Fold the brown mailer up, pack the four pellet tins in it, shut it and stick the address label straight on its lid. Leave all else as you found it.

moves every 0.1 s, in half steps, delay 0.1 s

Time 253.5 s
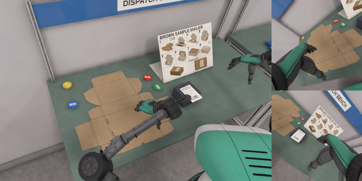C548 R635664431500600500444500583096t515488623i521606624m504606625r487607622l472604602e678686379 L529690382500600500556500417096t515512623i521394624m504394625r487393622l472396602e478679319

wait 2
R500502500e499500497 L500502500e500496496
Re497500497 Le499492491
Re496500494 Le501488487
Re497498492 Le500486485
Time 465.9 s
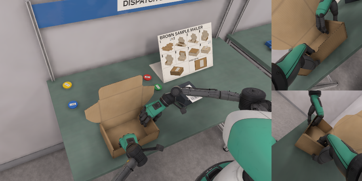C548 R533729400484598492413482454029t516528623i521573625m504573625r488576621l472572609e638667394 L510730364498600510526510404000t516459623i520446626m505449624r487452622l473452609e471676264

Rt500507498i499492498m500495499r500499500l500497500
Rt500506499i500492499m500495499l500497500
R500500504t501506499i500491499m500495499r500498500
R500500504t501506499i500492499l501498500 L499516497
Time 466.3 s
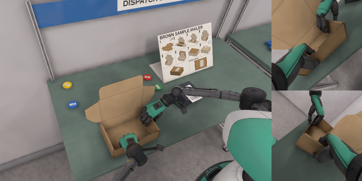C548 R534729400484598492413482454019t516535622i521569625m504570625r488574621l472568609e639667394 L510730364498600510526510404000t516459623i520446626m505448624r487452622l473452609e471676265

Rt501508498i499490498m500495499l501497500
Rt501510497i499489497m500494499r500498500
Rt501511496i500488497r500498500l500499500
Rt501512496i500488497m500494499r500498500l500499500
Rt501513495i500487497m500493498r500498500
Rt501514495i499486497r500498500l500498500
R499500502499500504500t501516494i499486496r500497500
R499498502498500506500t501517494i499485496m500492498
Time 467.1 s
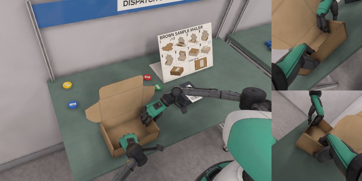C548 R534729400484598492413482454017t516535622i521568626m504568625r488570621l472566610e639667394 L510730364498600510526510404000t516458623i520446626m505448624r487452622l473452609e471676264

R497498503495500507500t502519493i500484496r500497499l500498499
R497496503495500507500t502520492i500484495m500492497r500497499
R501498503494500510500t502522491i499484495m501492497
R503498503495500513500t502523490i499484495
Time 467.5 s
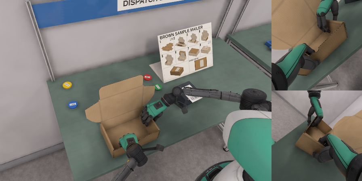C548 R534729400479597489414476454015t516535623i522565625m504566625r488567621l472566609e640669393 L510730364498600510526510404000t516459623i520446626m505448624r487452622l473452609e471676264

R504500506494502510500t502524490i499484495
R504498506494502509500
R503500503t502524489i499483494m500492497r500498500l501498500
Rt502524489i499482494
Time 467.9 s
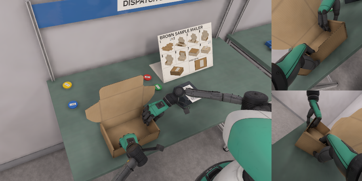C548 R535729400472595486416469455010t516539622i521564625m505565625r488566621l472567609e642671392 L510730364498600510526510404000t516459623i520446626m505448624r487452622l473452609e471676264

hold
Rt503524489m500492498r500497500l500497500
R499498502 Lt500470484r501503499
R499498502t503524488l500497500
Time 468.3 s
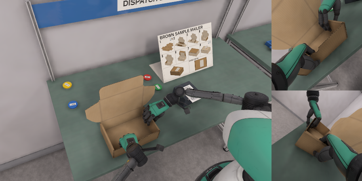C548 R535729400472595486416469455005t516540622i521560625m504561624r488564621l473566609e642671392 L510730364498600510526510404000t516459623i520446626m505448624r487452622l473452609e471676264

Rt503525488i499485494m500494498r500497500l500497500
hold
hold
Ri500485495m500494498r500497499l501496499
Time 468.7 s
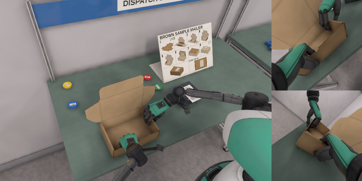C548 R535729400472595486416469455004t516541622i520559624m504560624r488562621l472565609e642671392 L510730364498600510526510404000t516459623i520446626m505448624r488452622l473452609e471676264

hold
L499514497t500481492i500517493m500504499r500502499
R497500501501500498500 L499510497t500497499i500503499m500501500r500501500
R497502501502500494500 L499508497t499501500i498499500m500499500r500499500l500499500
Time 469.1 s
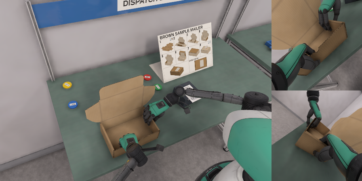C548 R535729400472595486416469455004t516540622i521559625m504560625r488561621l473564609e642671392 L510730364498600510527510404000t518459624i525446626m505449624r488452622l473452609e471676264

R497502501503502493500 L503506497t497501500i494498500m500498500r500498500l500498500
R498502499505502493500 L501502498t498499499i498501499m500500499r500499500l500499500
R498502499505502493500 L501496498t499500499i499501499m500500499r500499500l500499500
Rl499498500 L500488500t500504499i499497499m500496499r501496500l500496500
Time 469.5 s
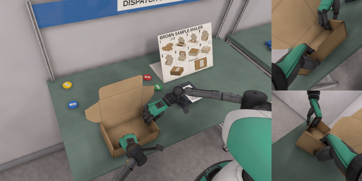C548 R535729401477597489415475454003t516541622i521559625m504560625r488561621l473564609e641669393 L510731364498600508526509404001t516461623i520443626m505446625r488450622l473450609e471676264

R500502500501500498500 L500478500t499512500i500487499m500488500r501487500l499486501
L502472501t499507501i501493499m499492501r500490500l499488501
Ri499485494l501497500 L502470501t499509501i501492499m499491501r500487500l500487500
L500466500t500510501i501493500m499490501r499488499l500487500
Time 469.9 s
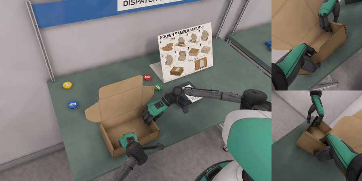C548 R534729400479597489415476454003t516541622i521559625m504560625r487561621l472563609e640669393 L510726364498600509526509404018t515469624i520435625m505437625r488440622l472439610e470675265

L502458501t500511501i500491501m500489501l500489500
Rl500496499 L506450500r500491500l500490500
L508446501m500496500
L512448503504500501500t500501500i501500500m499500500r500498500l500498500
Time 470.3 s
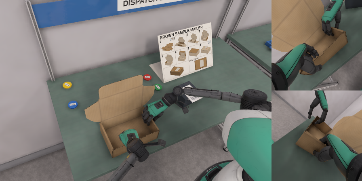C548 R534729400479597489415476454003t516541622i520559625m504560625r487561621l472562609e640669393 L511717364498600509526509404039t515480625i521426626m505426626r488427622l472426609e469672266

L521458506509500504500t500499500e497492512
L532466513516502504500t500498500i500502500m500502500r500502500l500501500
L535470514517502505500l500501500
L535472514519502506500t500498500i500502500r500502500l500502500
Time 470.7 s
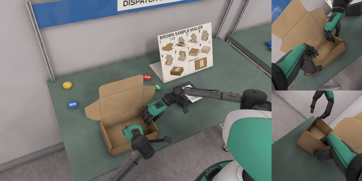C548 R534729400479597489415476454003t516541622i520559625m504560625r488560621l472561609e640669393 L516709366496599517525517405037t515479625i521427626m504427626r488427622l472425609e469672269

L535470514519502506500t500493499i500504499m500502499l500502500
L533470515519502506500t500499500i500502500m500501500r500502500l500503500
L533470515519500506500t500495499i500504499m500502499r500502500
Rt502525487l501498500 L529476514516500504500t500501500i500501500m500501500r500501500l500501500
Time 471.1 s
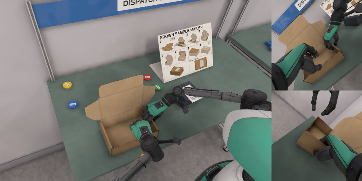C548 R534729400479597489414476454003t516541622i520559625m504560625r488560621l472561609e640669393 L522702369492595530523531408031t515475624i521430625m504429625r488429622l472427609e471675273

L517486507m500502500r500501500
Li500499500
L500500500502500501500
hold
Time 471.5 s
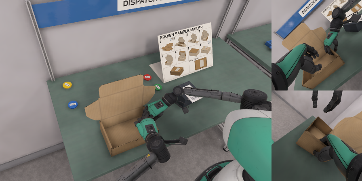C548 R534729400479597489415476454003t516541622i520559625m504560625r488560621l472561609e640669393 L526700371491593535523536410030t515475624i521431625m504431625r488430622l472428609e472676274

L500500500
Lt502499500i500497501
Lt523488499i501484501m500490503r500497501
Lt545469488i503458494m499469504r499483502l498493500
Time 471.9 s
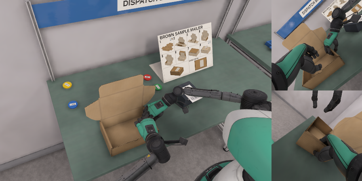C548 R535729400479597489415476454003t516541622i520559625m504560625r488560621l472561609e640669393 L526700371491593536523537410031t520474625i521427626m504429626r488430622l472428609e472676274

Lt550450472i504440481m500438493r496451495l493477496
Lt529440458i504449477m500429476r495436481l490464488
Lt497445458i503469481r496449479l491461481
Lt490468474r498471480
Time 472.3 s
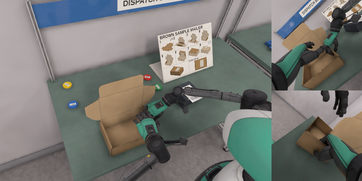C548 R535729400479597489415476454003t516541622i520559625m504560625r488560621l472561609e640669393 L526700371491593536523537410037t570412585i526365605m504355610r483368609l463393600e472676274

Rt501524488i500484493m501495498r500499500l501497499 Lt491487490i500498499
Lt498504504i495514512m500514511r500501500l500499498
Lt495519512i491545525m500559521r502533518l501515510
Lt484532513i492576522m501597496r505582510l508554511
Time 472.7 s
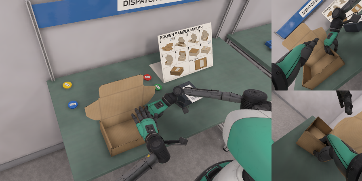C548 R534729401479597489414476454003t516541622i520559625m505560625r487561621l472561609e640669393 L526700371491593536523537410019t561405581i522376615m504368618r483366606l462385593e472676274

Lt469541505i496571511m502588461r507595470l514575486
Lt467539493i499546500m502550453r506567449l514562461
Lt472540492i501523496r503524455l511528461
Lt472540491
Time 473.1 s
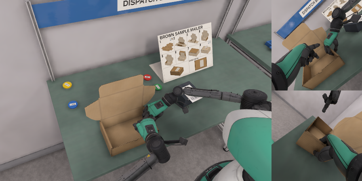C548 R534729401479597489414476454003t516541622i520559625m505560625r487561621l472561609e640669393 L526700371491593536523537410000t552413591i515439628m506456580r490460571l477461568e472676274

Lt471541490i502512497m500501498l502501494
Rt500520491i500486495m500497499 L506504507t472540492m500501498l501500496
Rt499515494i500489496m500498500l501498500 L520512521504498501500m500501498
Rt499512495i500490497m499499500 L532518534507498503500t481541486m500501498e522524543
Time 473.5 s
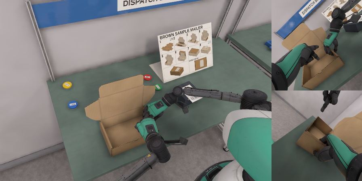C548 R534729401479597489414476454004t516541622i521559625m505560625r487560621l472561609e640669393 L527701373491593536523538410000t536418588i517449625m506457577r490460566l478462561e473678277

Rt498510496i500492497r500500501 L538522539509498504500t487535494i500503499m500499497l500500499
Rt498509497m500499500 L537522541510496502500t493512497
Rt498508497i500493497 L538522539510496502500t491512499
Ri499493498m501500500r500498499 L533522535509498504500i499492503
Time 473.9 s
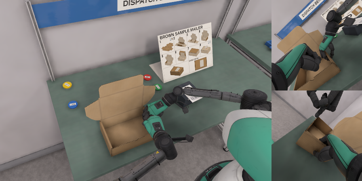C548 R534729401479597489414476454005t515540622i521560625m504560625r487561622l472561610e640669393 L535705381488590542525544413000t530444584i519461621m506456574r490460566l478462560e480684286

Rt498508497i499494498 L521520523t491511497i499492503
Rt498507497 L508522512t491511499i499492503
Rm499500499 L503520510t491510497e505502504
Rr500499500 L503520510t491510498i498491504
